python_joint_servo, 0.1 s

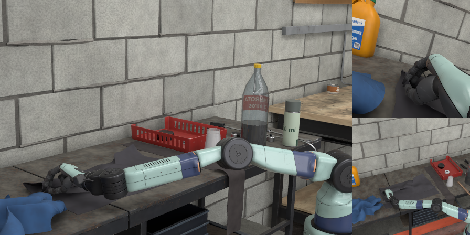R joints -8 79 16 22 74 -48 -60, 957 29 931, 73 -23 -65, 39 -64 66, 7, tips 16 38 121, 23 60 123, 6 61 123, -10 40 65, -22 39 58. Camera 687 1647 1524, -7 -97 -22, -100 7 2
arm.servo_j([-0.132, 1.381, 0.280, 0.383, 1.290, -0.835, -1.048])
arm.gripper.move(0.007)
arm.move_thumb(0.016, 0.038, 0.121)
arm.move_index(0.023, 0.060, 0.123)
arm.move_middle(0.006, 0.061, 0.123)
arm.move_ring(-0.010, 0.040, 0.065)
arm.move_little(-0.022, 0.039, 0.058)

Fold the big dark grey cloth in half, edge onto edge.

arm.servo_j([-0.124, 1.381, 0.279, 0.385, 1.289, -0.827, -1.045])
arm.gripper.move(0.000)
arm.move_thumb(0.018, 0.052, 0.116)
arm.move_index(0.022, 0.053, 0.121)
arm.move_middle(0.006, 0.054, 0.120)
arm.move_ring(-0.010, 0.040, 0.061)
arm.move_little(-0.021, 0.040, 0.055)
